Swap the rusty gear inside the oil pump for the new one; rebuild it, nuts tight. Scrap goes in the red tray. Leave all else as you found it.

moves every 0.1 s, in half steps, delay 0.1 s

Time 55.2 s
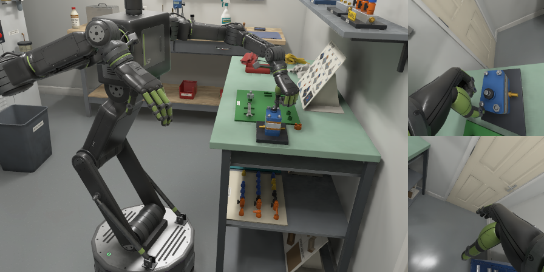C526 R465587454500600500592500461096t515488623i521606624m504606625r487607622l472604602e373569471 L581629573500600501455499589013t509494624i519467576m506465576r490460566l478461559e536572661

L485488513
L505490522
L528496524
L528504505
L514508486
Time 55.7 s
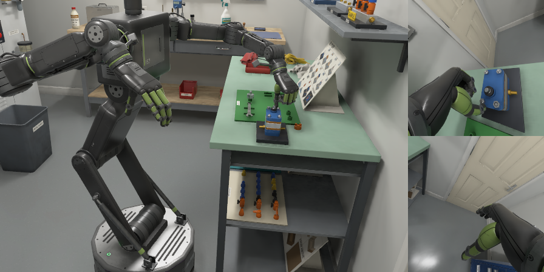C526 R465587453500600500592500461096t515488623i521606624m504606625r487607622l472604602e373569471 L582628575500600500455500589006t515487625i519467576m506465576r490460566l478461559e536572663

L500504487
L490500498e500492503
L486500502
L484498500
L485498494
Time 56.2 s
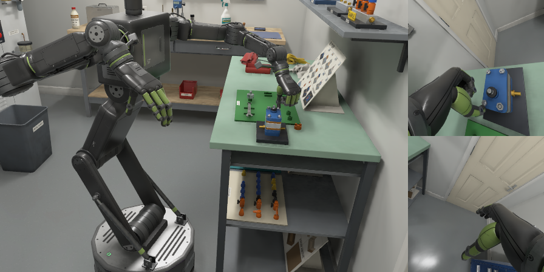C526 R465587453500600500592500461096t515488623i521606624m504606625r487607622l472604602e373569471 L583629574500600501455499589009t512490624i519467576m506465576r490460566l478461559e536572662

L487498490
L490498488
L491496486
L486492499
L482488513
